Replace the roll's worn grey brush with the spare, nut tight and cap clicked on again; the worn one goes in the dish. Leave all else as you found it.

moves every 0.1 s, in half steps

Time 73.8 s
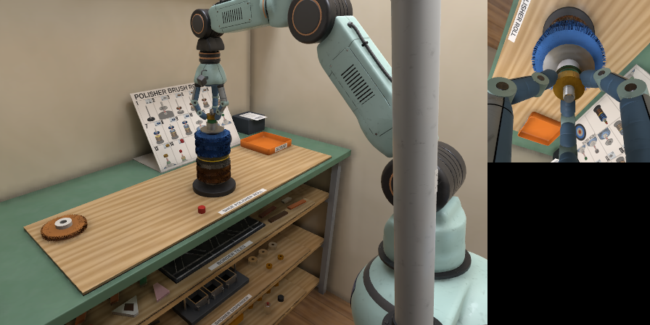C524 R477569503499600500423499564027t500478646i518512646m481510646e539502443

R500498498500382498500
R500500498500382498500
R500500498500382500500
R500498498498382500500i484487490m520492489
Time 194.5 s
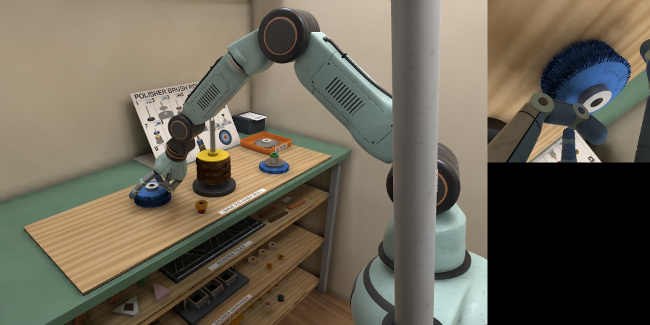C524 R440623480460589521421455542114t500527598i573542646m427542646e523512436

Rt500500501
hold
Rt500501502
Rt500501500i498499500m502499500
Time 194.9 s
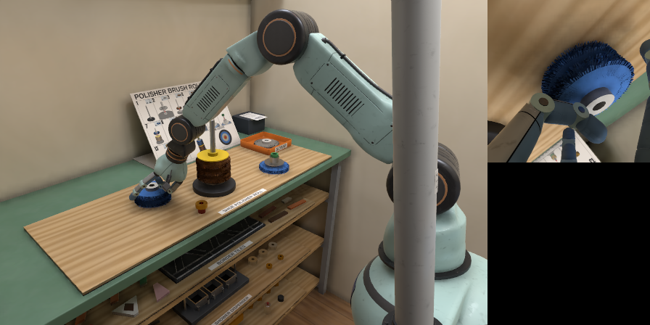C524 R440624480460589521421455542115t500527599i573542646m427542646e523512436

Rt500499498i494496503m508495503
Rt500499498i486492505m514492505
Rt500499498i486492505m514492505
Ri486492504m514492504
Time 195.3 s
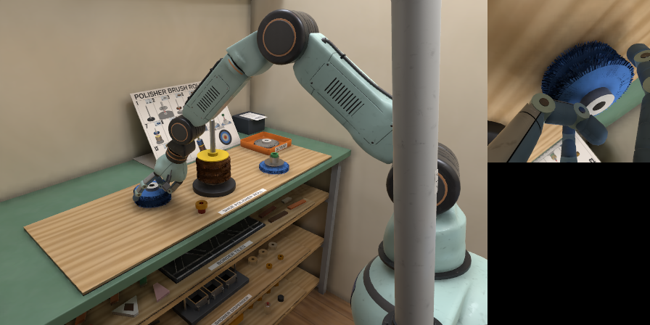C524 R440624480460589521421455542097t500527597i562536650m438535650e523512436

Ri486492503m514492503
Ri485493502m515493502
Ri486495502
Rt500500501m514496502
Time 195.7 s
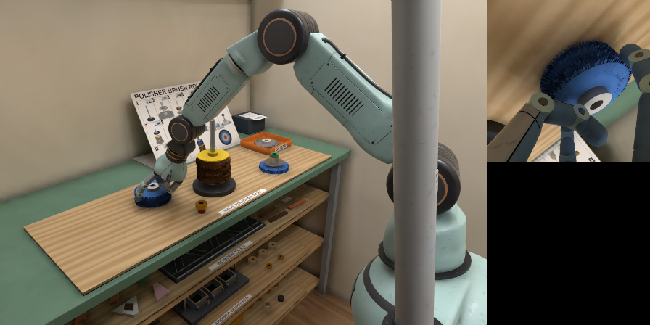C524 R439624480460589522421455542092t500526596i560532650m440532650e523512436

Ri487498502
Rt500501501
Rt500501501
hold
R500500500
R498488500
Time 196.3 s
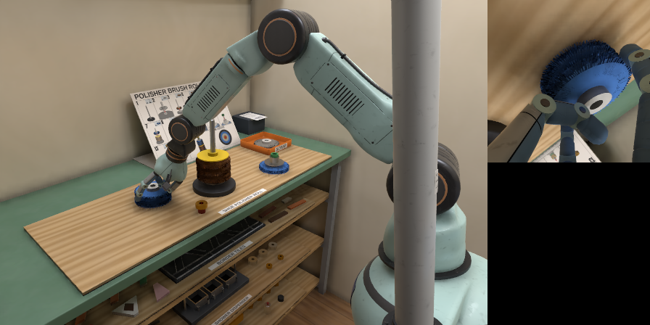C524 R440624480460589522421455542093t500527598i560532650m440532650e523512436

R496472501
R497444503
R499420502500502500500
R498402500500504500500
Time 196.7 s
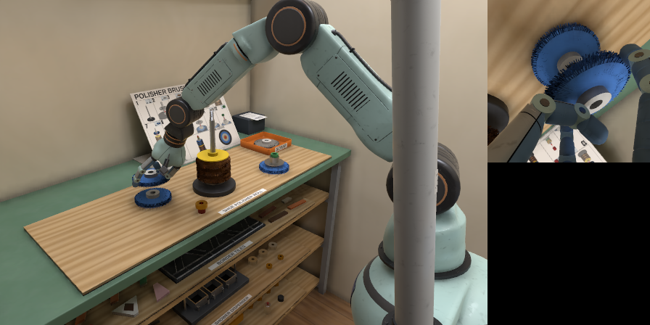C524 R439610480460589522422455543093t500528598i560532650m440531650e527507434

R498394499500508500500
R498392500500508500500
R500392500500508500500
R505390503500510500500
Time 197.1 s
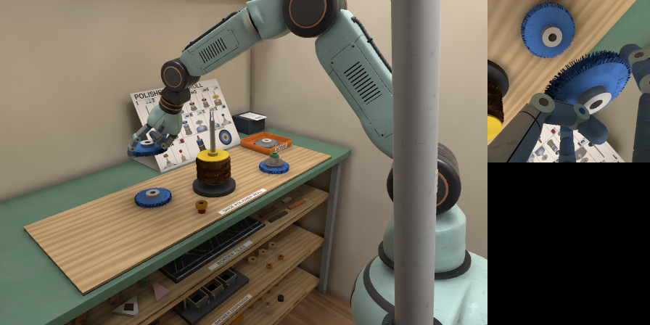C524 R439586480461589524425454548093t500528598i560532650m440531650e534499430

R512392505500510498500
R530400513500510498500
R548412519500510500500
R569430529500512500500
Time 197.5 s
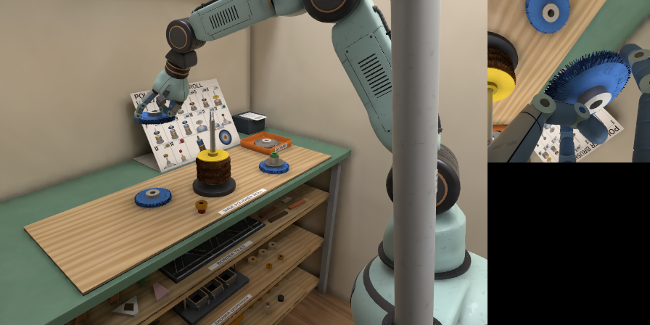C524 R447566483463589527429454553092t500527598i560532650m440531650e543492426

R585450535500512500500
R594472539500510500500
R598490540500510498500
R600500540500510498500
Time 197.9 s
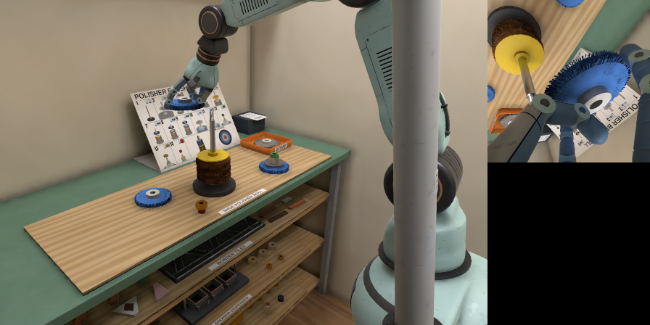C524 R468561492466589530433455559093t500528598i560532650m440531650e555486423

R596502539500508500500
R575502531502506500500
R550502521501504498500
R525502510
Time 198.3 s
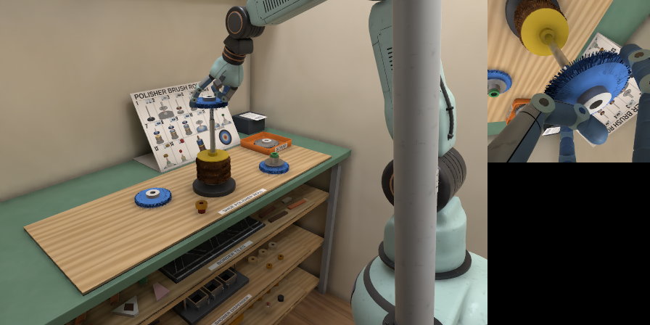C524 R482561498467589531435454561093t500528598i560532650m440531650e562483421

hold
hold
hold
R498512500
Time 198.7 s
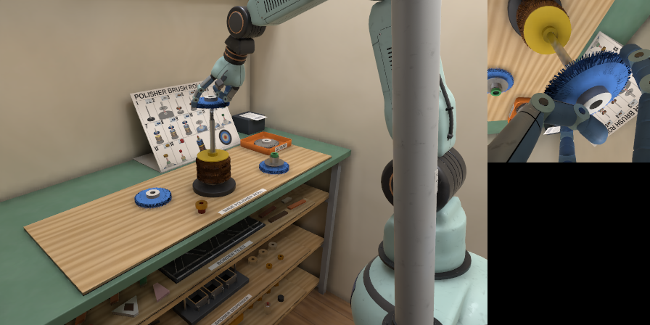C524 R482562499467589531435455561092t500528598i560532650m440531650e563483421

R499526502
R500530502
R500530500
R500530498
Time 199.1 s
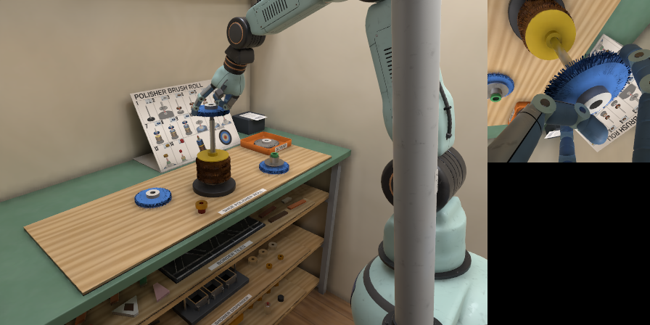C524 R482568499467589531435455561093t500528598i560532650m440531650e561484422

R500530500
R500530500
R500534500
R500548500
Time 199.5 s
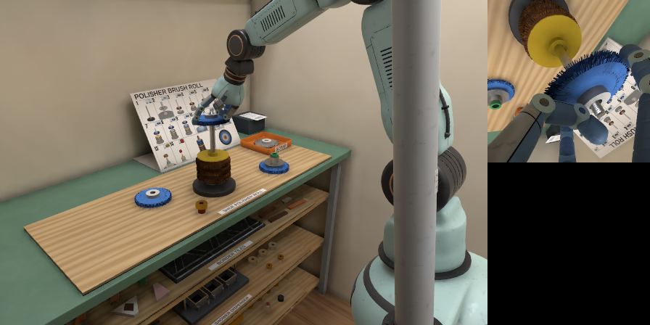C524 R482574499467589531435455561092t500528598i560532651m440531651e559485424

R501566498
R501578498
R500580498
R500566498
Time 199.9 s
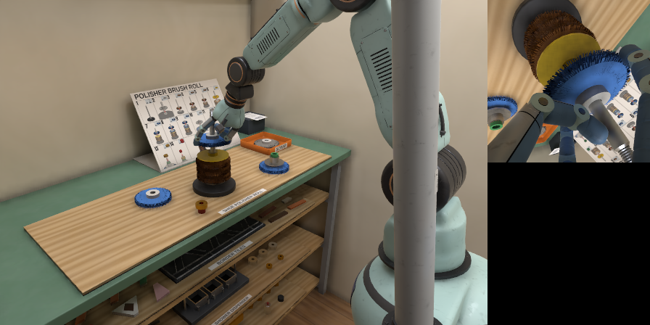C524 R482592499468589531435455561092t500528598i559532651m440531651e555488428

R501546498
R501532498
R500522498
R500512498
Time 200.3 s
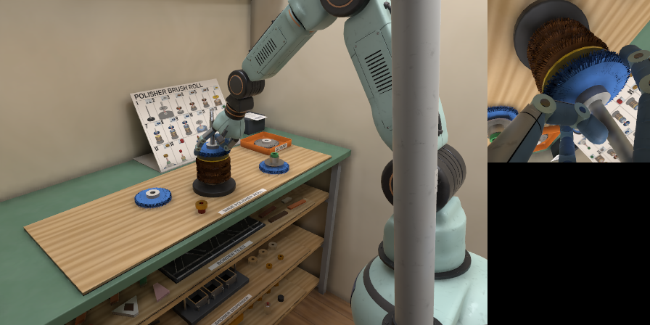C524 R482598499467589531435455561092t500528598i559532651m440531651e552490431

hold
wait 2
Rt500499499i501501501m499501501
Ri499499502m501499502
Rt500499500i497498502m503498502
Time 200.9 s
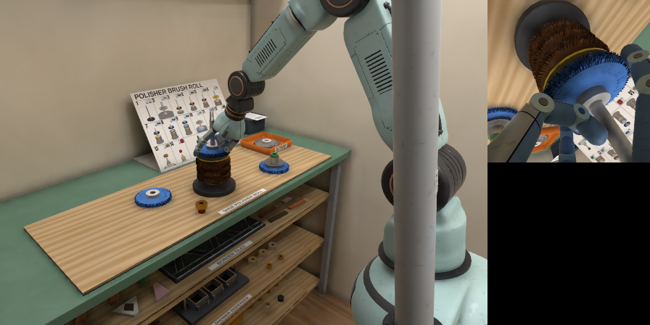C524 R482598499467589531435455561094t500527597i561533652m438532651e552490431

Rt500500501i499499502m502499502
Ri502501500m500501501
Rt500501501i506504498m498504499
Rt500501502i512508495m491508496
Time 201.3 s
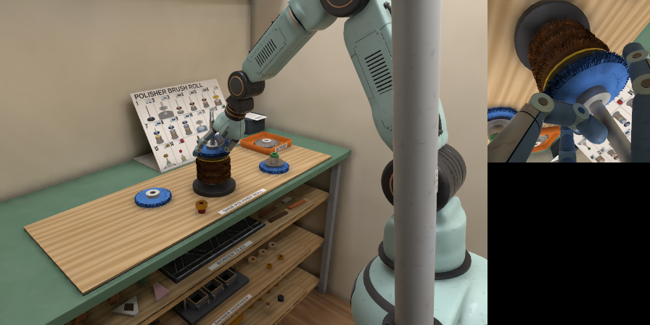C524 R482599499467589531435455561099t500527599i564535651m436534651e552490431

Rt500500501i510506496m487509494
Rt500499498i507504497m490506495
Rt500499498i504503497m496503497
Rt500499498i504504497m497503498
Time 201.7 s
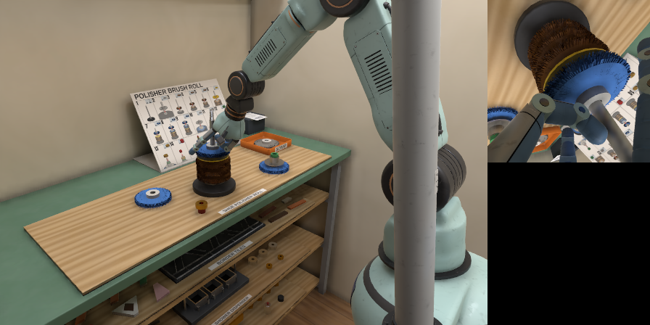C524 R482599499467589531435455561114t500527598i573541647m426541646e552490431

Ri504504497m500502499
R500496502t500501502i499500499m502500500
R500478502
R500454500t500501502
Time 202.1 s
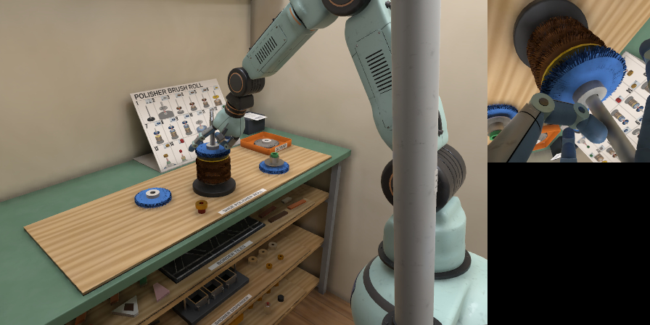C524 R482597499467589531435455561115t500527599i573542646m427542646e552489431

R500424500t500501502
R500402500
R500392500t500500502
R498394500t500500502
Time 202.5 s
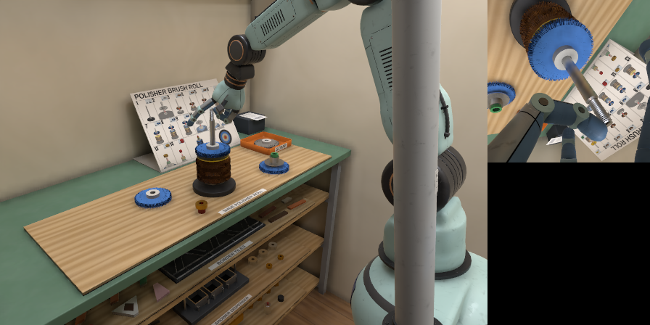C524 R482574499467589532435454561115t500528601i573542646m427542646e559485424

R498406500
R496420499
R478440493t500500498
R455460482500498500500t500500497
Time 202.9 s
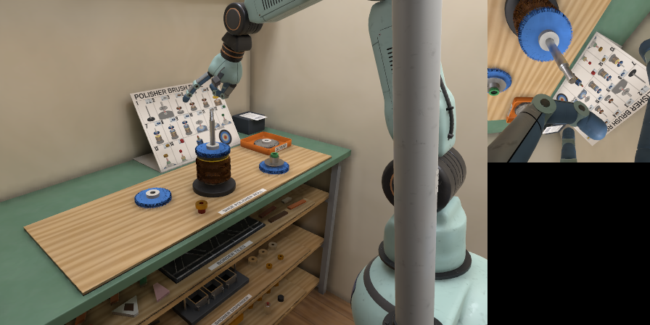C524 R479558497467589531435455561115t500528601i573542646m427542646e562483421

R427480470500494500500
R409494462500492500500
R399506458500492500500
R399514456500490500500t500500501
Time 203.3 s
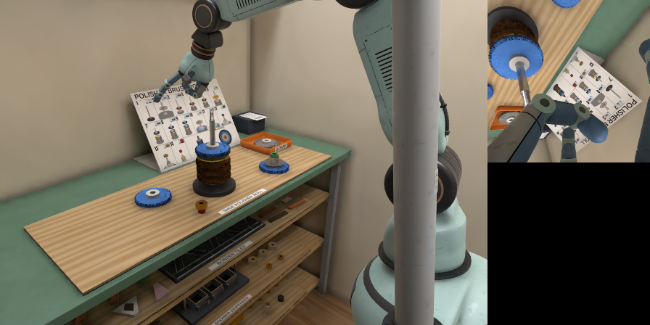C524 R459558489466589529431455557115t500528599i573542646m427542646e554486423

R406530459500490502500
R415548463499490502500t500500501
R431572471499488502500t500500501
R450588479500488502500t500500502
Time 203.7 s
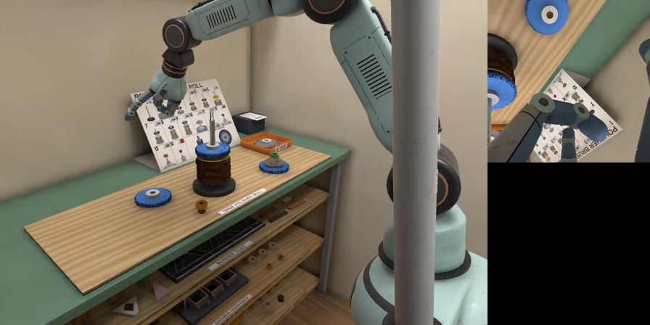C524 R443570481464589526427455552115t500528601i573542645m427542646e542493426

R470602487500490502500
R486606493500490502500
R498610499500490502500
R500610500500492500500t500500498
